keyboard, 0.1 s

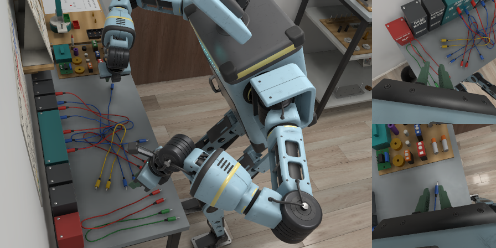R -159 1052 1210, -17 87 47, 94 0 34, 23. L -20 929 651, -45 87 19, 39 0 92, 23. Base. Camera 1110, 9 72 69, 99 -13 0

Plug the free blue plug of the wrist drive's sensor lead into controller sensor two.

R> d1 f4 i1
